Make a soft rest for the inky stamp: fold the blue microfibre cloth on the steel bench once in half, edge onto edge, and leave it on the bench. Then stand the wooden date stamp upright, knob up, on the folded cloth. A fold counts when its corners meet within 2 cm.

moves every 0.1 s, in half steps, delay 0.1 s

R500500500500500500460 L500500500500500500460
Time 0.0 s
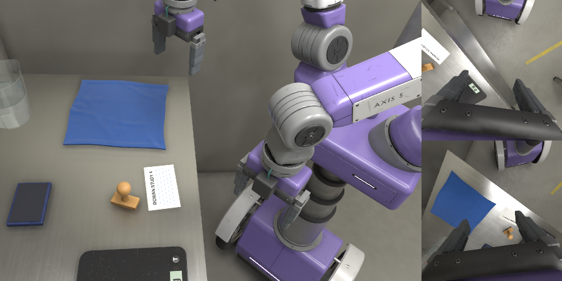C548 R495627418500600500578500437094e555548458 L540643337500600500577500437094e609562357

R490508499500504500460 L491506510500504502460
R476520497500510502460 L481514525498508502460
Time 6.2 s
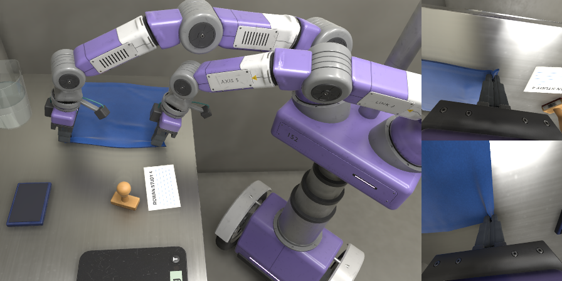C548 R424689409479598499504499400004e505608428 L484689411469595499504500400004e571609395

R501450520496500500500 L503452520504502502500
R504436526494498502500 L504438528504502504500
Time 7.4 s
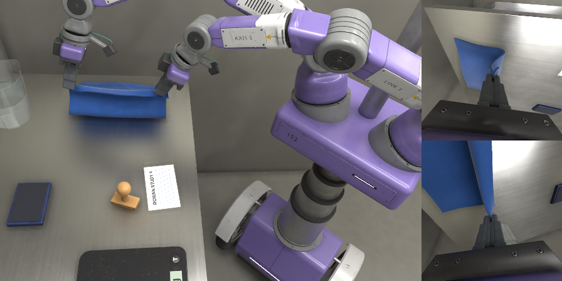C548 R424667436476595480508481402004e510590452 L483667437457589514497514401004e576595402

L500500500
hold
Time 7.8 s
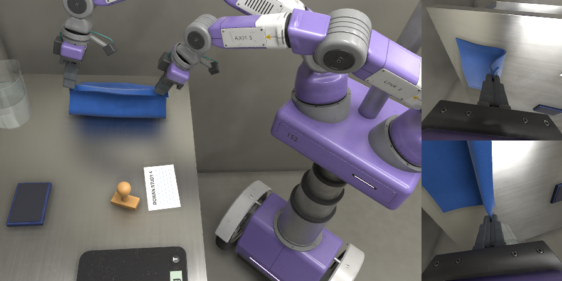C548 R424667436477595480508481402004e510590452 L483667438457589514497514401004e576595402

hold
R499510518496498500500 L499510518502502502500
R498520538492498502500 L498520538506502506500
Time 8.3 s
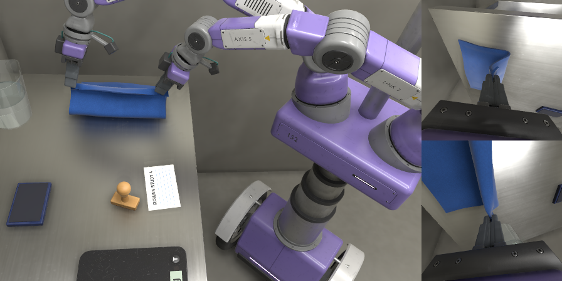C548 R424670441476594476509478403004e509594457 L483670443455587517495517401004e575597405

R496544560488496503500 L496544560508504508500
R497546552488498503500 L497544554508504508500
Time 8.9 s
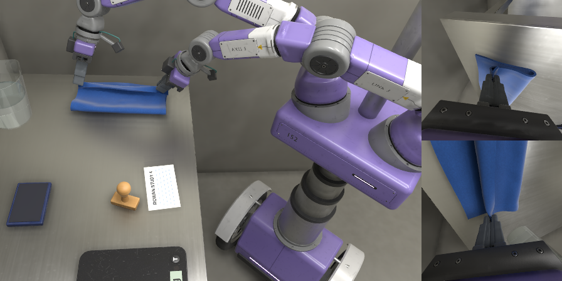C548 R423684457475591465513468406004e508606468 L482684458449582525490523403004e575607412

R500512508498500500500 L500512506
hold
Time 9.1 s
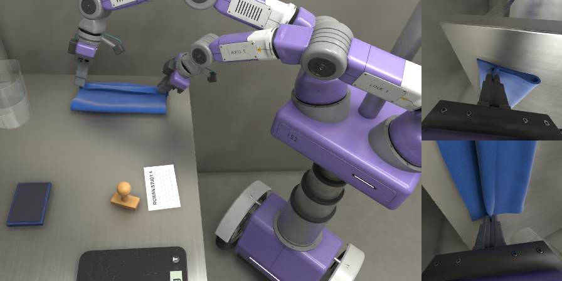C548 R423686458476590465513467406004e507608468 L483685459448582525490523403004e574609413

L500500500
hold
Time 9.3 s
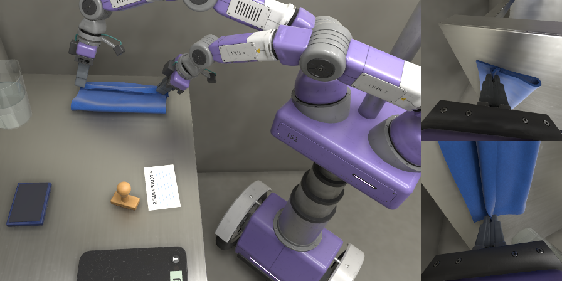C548 R423686458476590465513467406004e507608468 L482685459448582525490523403004e574609413

R500500500500500500540 L500498500500502500540
R500498500500500500540 L500498500500502500540
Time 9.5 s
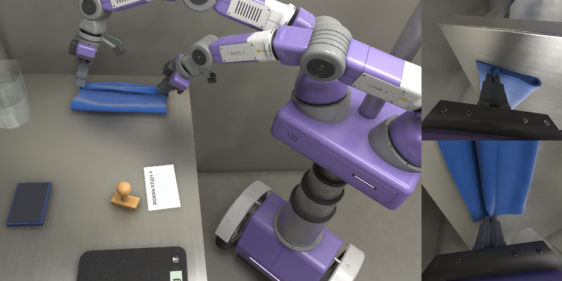C548 R423686458476590465513467406004e507608468 L483685459448582525489523403004e574609413

R500496500500500500540 L500496500500500500540
R500494500500500500540 L500494500500500500540
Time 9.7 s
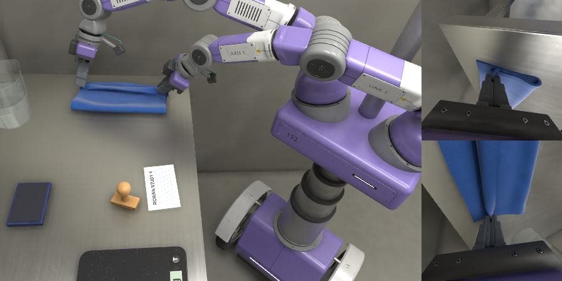C548 R423685458476590465513467406004e508608468 L482685459449582525489523403020e574608413

R502492500500500500540 L500492500
R500486500500498500534 L502486498
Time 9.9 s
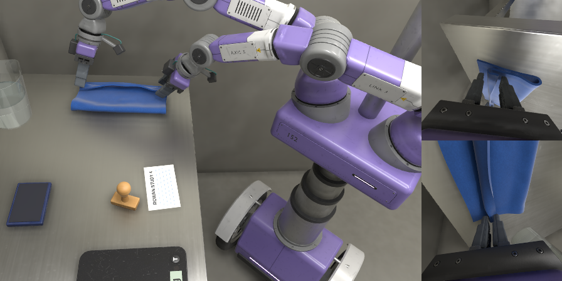C548 R423685458476590465513467406033e508607468 L482684459448582525489523403044e575608413

R500480502 L504480498
R502472502 L502472498
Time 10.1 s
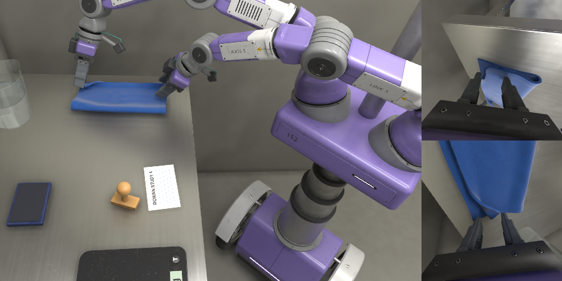C548 R423683458476590465513467406044e508606468 L483682459448582525489523403051e575606412

R502470502 L502470500
R502480500 L502480500
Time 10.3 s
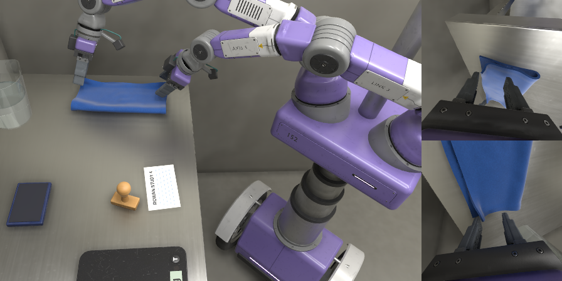C548 R423679458476590465513467406052e508604468 L483678459449582525489523403052e575603412

hold
R500500500
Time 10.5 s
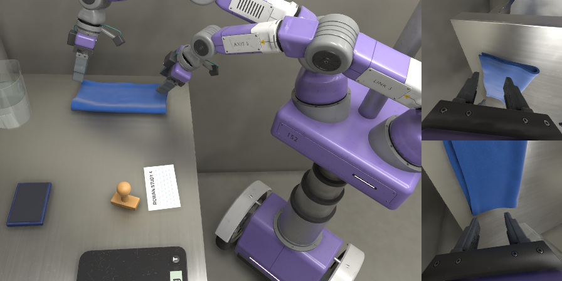C548 R424678458476590465513467407052e509603468 L483677459449582525489523403052e575603412

hold
hold
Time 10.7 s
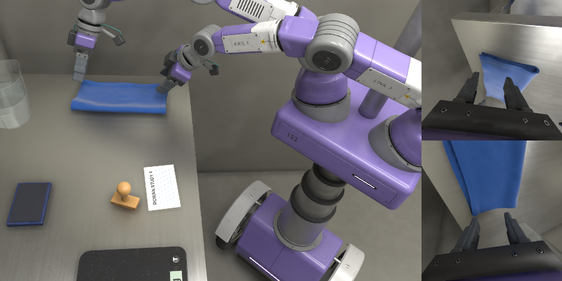C548 R423678458476590465513467407052e509603468 L483678459449582525489523403052e575603412

hold
R506484492 L506476496
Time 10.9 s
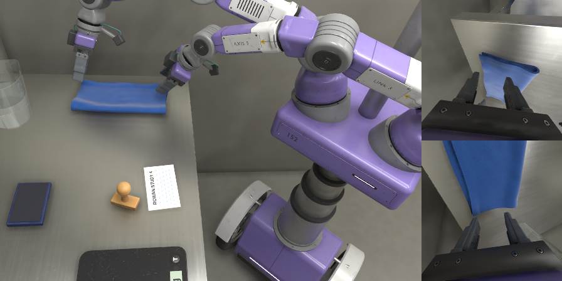C548 R423678458476590465513467407052e509603468 L483678459449582525489523403052e575603412

R515468483502500498500 L515454489
R524454467504500498500 L534444468498500496500
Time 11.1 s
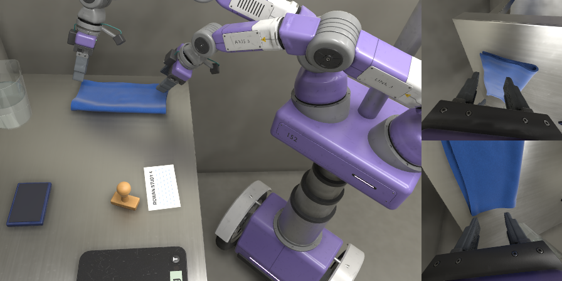C548 R425674456476591466513468406052e510599468 L485671458449582525489523403052e577597411

R533452452506500496500 L551452447495500490500
R540456434508500494500 L562460434493502486500
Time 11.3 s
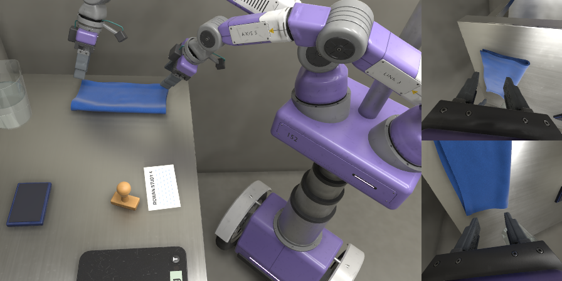C548 R429669450478592468513470405052e512591466 L491666451452585523490521403052e579589406

R543464420510498493500 L568468428493502486500
R543474412510498493500 L568472428493502486500
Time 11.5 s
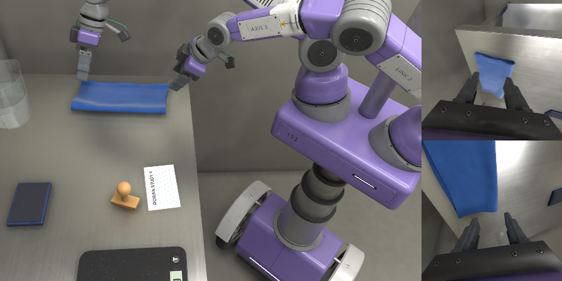C548 R433666443480593470513473405052e515584461 L497664445455587522490520403052e583580401

R543480408510498493500 L566472432493502486500
R545484409510498493500 L568472430491502483500
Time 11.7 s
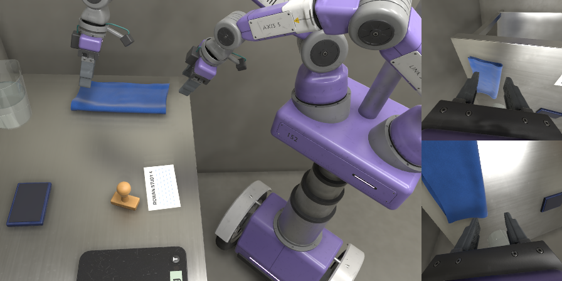C548 R439663431483595475513477404052e516579456 L506660436461590520490517402052e587574396

R546484407508498494500 L570470426491502483500
R544484406508500494500 L573468424491502483500
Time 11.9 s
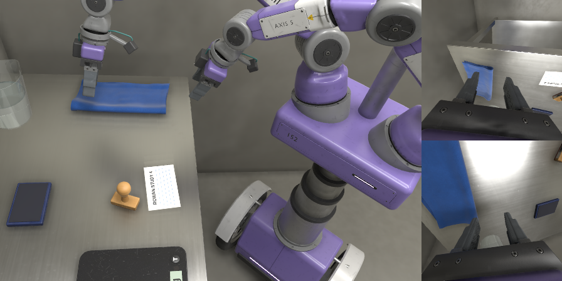C548 R442662423484596477513479403052e518575451 L511657430465592518490515402052e591568390

R543486408510500493500 L575468424491502483500
R544486406510498493500 L573468424493502484500e547462445
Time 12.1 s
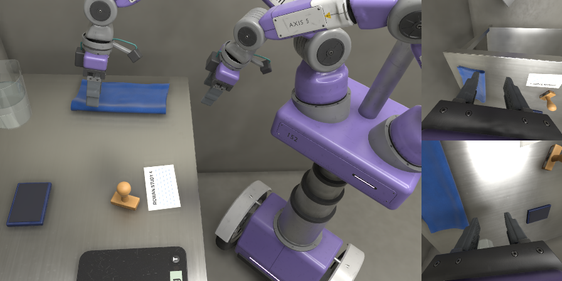C548 R447660413487597481512482402052e520573445 L519654422470594515490512401052e596563385

R544486406510498493500 L573470424493502484500e549466447
R543486408510498493500 L573470422491502483500e551468455
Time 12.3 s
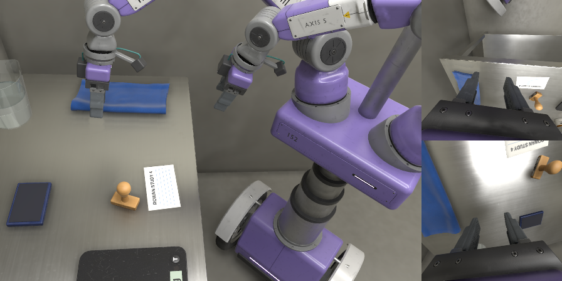C548 R453658401490598485512487402052e521572440 L529650412477597512491510401052e602559379

R546486407510498493500 L575470424491502483500
R545490409510498493500 L575474424491502481500
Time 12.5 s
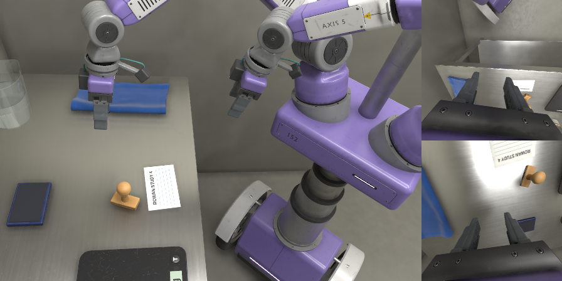C548 R458657391493599489513490401052e522571434 L537647404482598509490507401052e608556375

R544496406508498494500 L575480422491502481500
R541504410508498494500 L571490424491502483500
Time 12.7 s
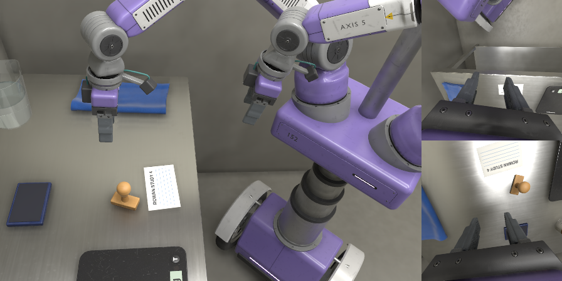C548 R461657383494599491513492401052e522572428 L543645397487599507490505401052e613553371

R541510416510500493500 L566500430493502484500
R536516430508500494500 L558510441493502486500
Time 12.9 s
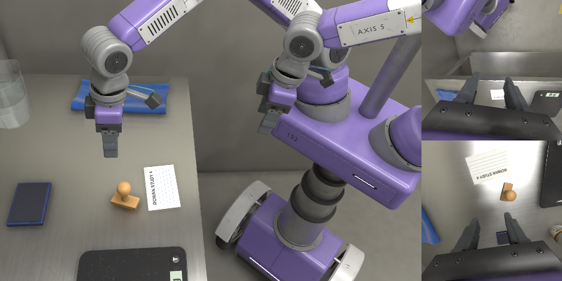C548 R466658372498600496513497401052e523575421 L551645388494600504490503401052e618552369

R529522442506498494500 L547516451495502488500
R520522459504498496500 L536518462494500492500
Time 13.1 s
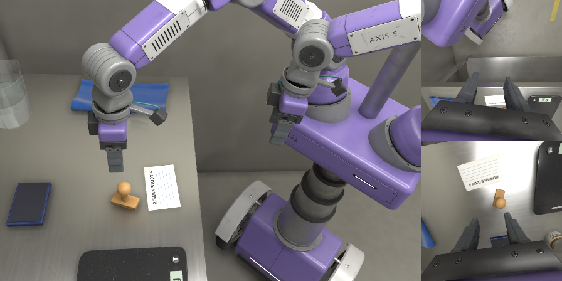C548 R469660368499600498514498401052e523577416 L555646384497600502489502401052e620551367

R514518471504500498500 L526518473496500494500
R507510484 L515510487
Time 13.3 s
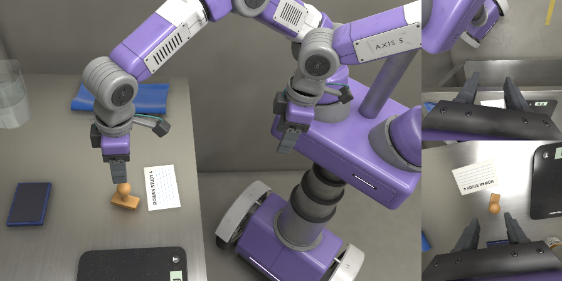C548 R471662364500600500514500401052e523579413 L558649381499600501489500401052e621551366

hold
R500500500 L500500500
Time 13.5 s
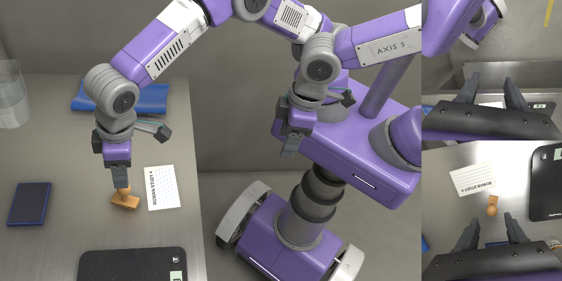C548 R471662363500600500514500401052e523580412 L559649380500600500489500401052e621551366

hold
R500502500
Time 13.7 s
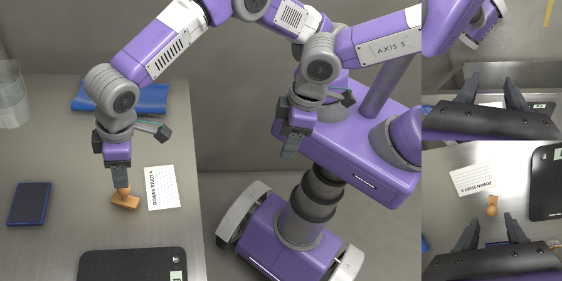C548 R471662363500600500514500401052e523580412 L559649380500600500489500401052e621551366

R500518500
R500536500
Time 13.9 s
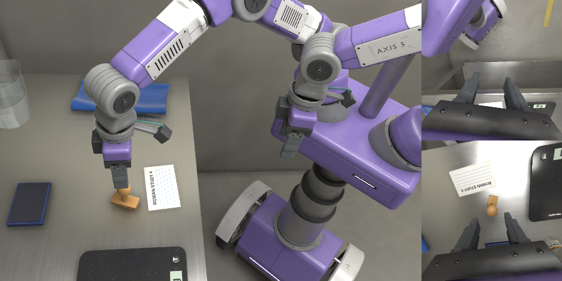C548 R471664363500600500514500401052e523580412 L559649380500600500489500401052e621551366

R500552500500500498500e484526499
R500560500
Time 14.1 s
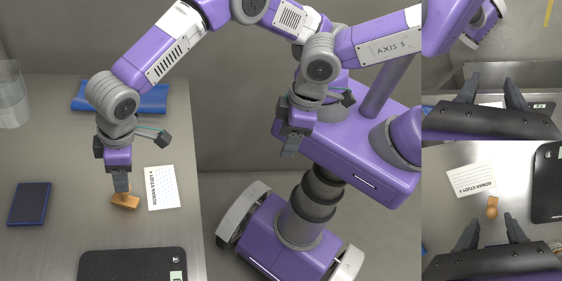C548 R471671363501600500514500401052e521583411 L559649380500600500489500401052e621551366

R500556500
R502546500500498500500
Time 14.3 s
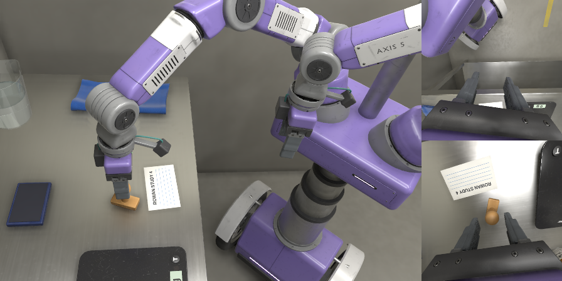C548 R471676363501600500514500401052e520586411 L558649380500600500489500401052e621551366

R500536500
R500524500
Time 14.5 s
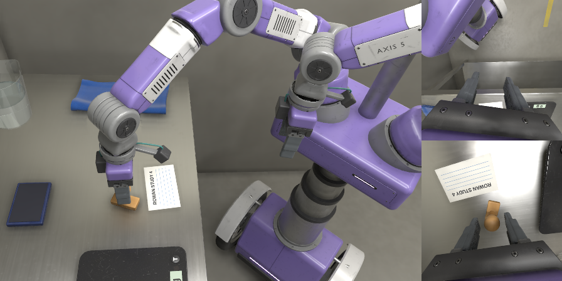C548 R471679363501600500515500401052e519588410 L559649380500600500489500401052e621551366

R500512500
R500504500
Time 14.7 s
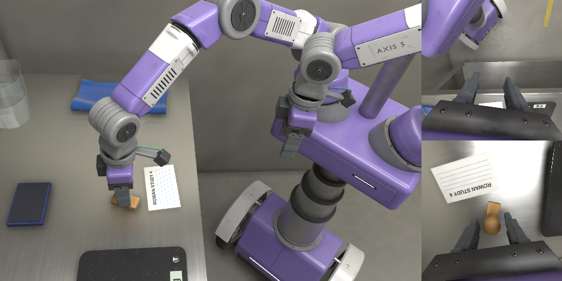C548 R471681363501600500515500401052e519588410 L558649380500600500489500401052e621551366

hold
hold
R500500500500500500460
